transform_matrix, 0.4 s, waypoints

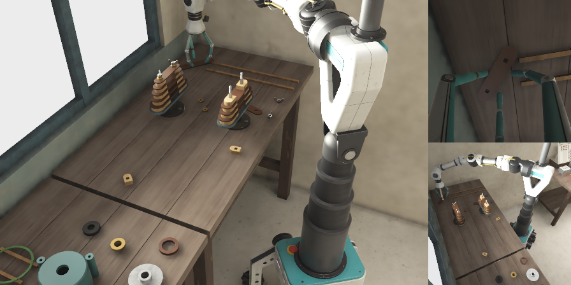R 325 -844 26, 0 0 -100, -25 97 0, 64, tips 0 -38 199, 33 19 199, -33 19 199. Base. Camera 546 1007 1051, -12 -77 -63, -98 17 -3
matrix: -0.967 -0.253 -0.002 0.325 -0.253 0.967 0.001 -0.844 0.002 0.002 -1.000 0.026; gripper: 0.064; thumb: 0.000 -0.038 0.199; index: 0.033 0.019 0.199; middle: -0.033 0.019 0.199
base: 0.000 0.000 0.000

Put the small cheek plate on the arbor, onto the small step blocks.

matrix: -0.967 -0.253 -0.001 0.326 -0.253 0.967 0.002 -0.843 0.000 0.002 -1.000 0.010; middle: -0.034 0.019 0.199
